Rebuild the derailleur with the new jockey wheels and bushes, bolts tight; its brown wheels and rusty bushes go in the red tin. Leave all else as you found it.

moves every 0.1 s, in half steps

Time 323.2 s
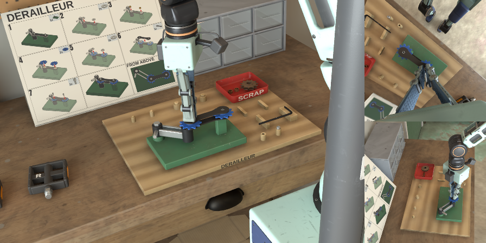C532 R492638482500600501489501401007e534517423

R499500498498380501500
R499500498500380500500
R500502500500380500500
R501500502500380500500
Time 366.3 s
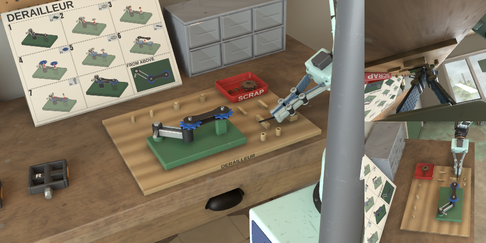C532 R545656503420548464541500409004e569557480

R487454494509500478500
R477446489516502467500e436402432
R470446487519502457500
R466446487519502453500
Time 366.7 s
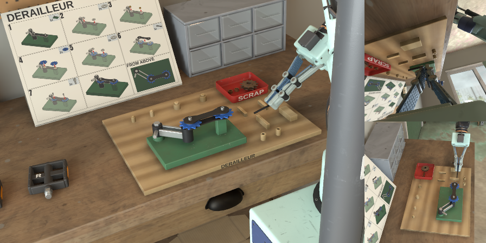C532 R541645501433569472539501408004e556536465

R465448485519502453500
R465450485519504453500
R462452484518504454500
R459456485517504452500
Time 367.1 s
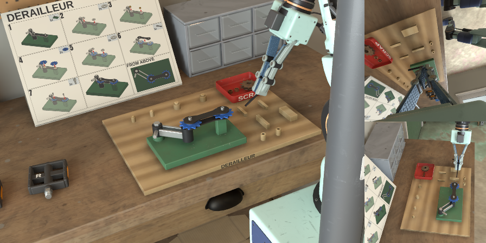C532 R532634498462591486536501407004e546519437

R458462483517504452500
R456468484518504454500
R454474484518504454500
R452482485517504452500
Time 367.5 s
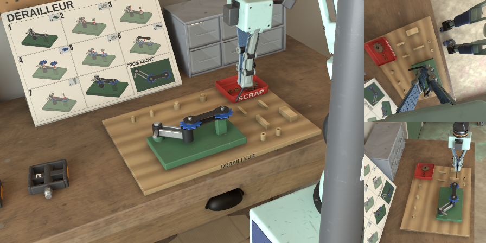C532 R523626494497600499534501406004e543513420

R452486485517504452500
R452488485517504452500
R454492484516504454500
R462496488514504461500
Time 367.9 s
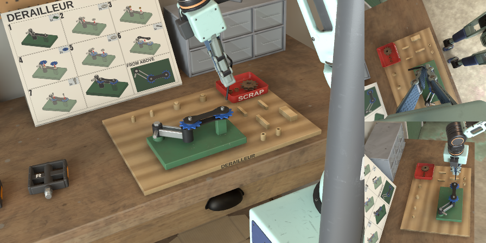C532 R512623491532594511531501405004e530516417

R474498492510502473500
R488498496504502486500
hold
hold
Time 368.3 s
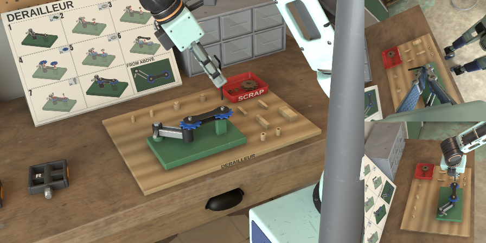C532 R508623490545588514530501405004e522520416

hold
hold
hold
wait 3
R499512498
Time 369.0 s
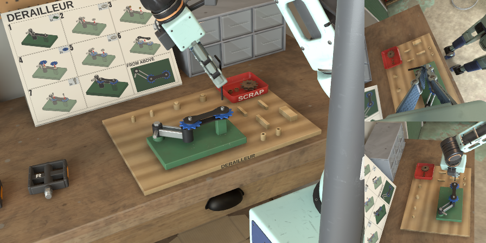C532 R508623490544589514530501405004e522520416

R499522498
R498520501
R498512501
R500508500
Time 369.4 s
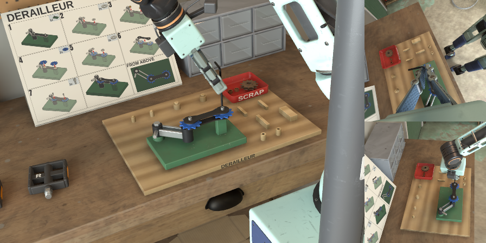C532 R508627490544588514530500405004e520521417

R500506500
R500506500
R500506500500496500500
R501504497500482500500
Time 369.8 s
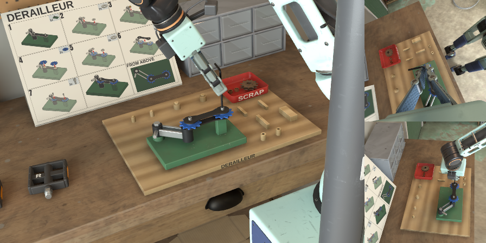C532 R508628490544588516533501405004e520521417

R501504496500468500500
R501504496500460500500
R501504497498458501500
R501504497498458501500
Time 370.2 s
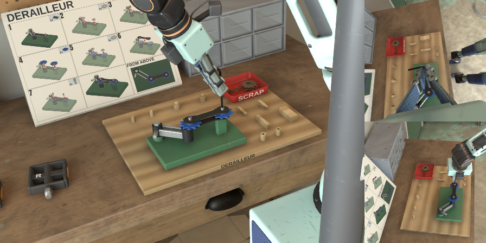C532 R508628489537588529559501419004e526517413

R503504497498458501500
R503504497498458501500
R503504497498458501500
R503504497498458501500
